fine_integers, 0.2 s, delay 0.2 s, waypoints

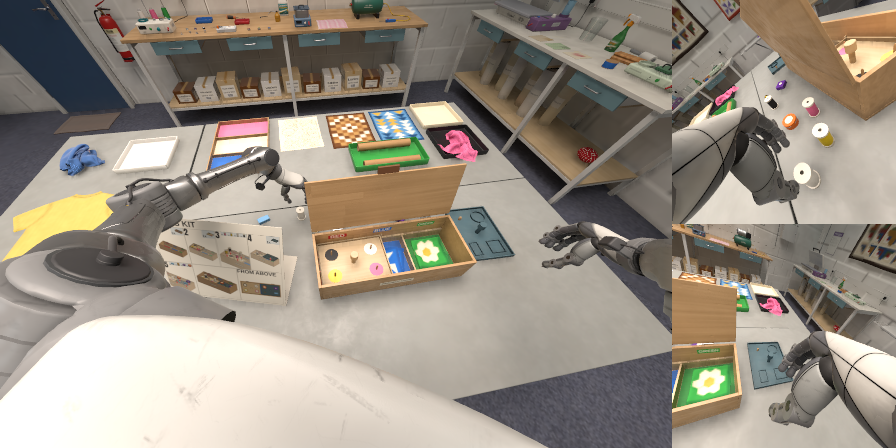R 546 -371 316, 4 25 -97, 98 -17 0, 49, tips 13 18 134, 25 83 135, 7 84 135, -11 84 131. L 636 377 117, 0 0 -100, -47 88 0, 51, tips 13 -17 134, 25 -84 135, 6 -84 135, -11 -85 131. Base. Head 20 54. Camera 124 25 802, 54 20 -82, 34 -94 0
54557,-37137,31568,-22657,-19023,-2975,4901,1328,1831,13399,2470,8325,13507,665,8378,13522,-1128,8397,13134,63639,37708,11741,7601,-30467,-21,5121,1310,-1690,13351,2505,-8414,13525,622,-8449,13500,-1129,-8547,13085,0,0,0,3507,9507

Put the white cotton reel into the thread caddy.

54573,-37123,31565,-22582,-19061,-2996,4873,1345,1905,13402,2468,8330,13505,663,8361,13517,-1126,8408,13134,63791,37768,7676,7601,-30463,-21,5150,1353,-1655,13357,2505,-8432,13527,620,-8455,13496,-1126,-8565,13088,-5,4,-7,3496,9473
